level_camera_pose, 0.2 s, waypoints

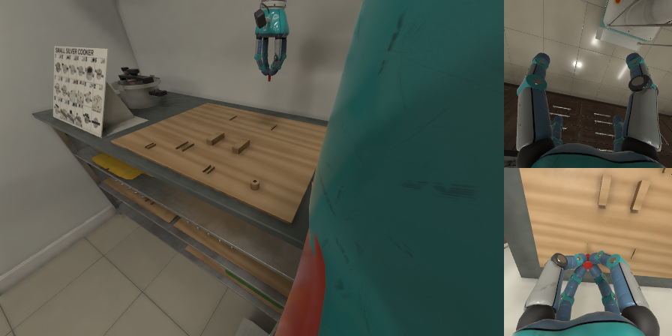R 51 76 551, 0 100 1, -37 -1 93, 10, tips 0 -12 123, 12 0 123, 0 12 123, -12 0 123. L -345 151 -231, 0 100 0, 87 0 50, 126, tips 0 73 123, 73 0 123, 0 -73 123, -73 0 123. Base. Head -60 38. Camera 297, 0 62 79, 100 0 0
R513519388500600501463499593010t500500500i500500500m500500500r500500500 L414538192500600500587500550126t500500500i500500500m500500500r500500500 B500500500 E500500

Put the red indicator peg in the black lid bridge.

R513519388500600501463499593000t500506497i490500495m501490495r510500495 B507500500 E501500
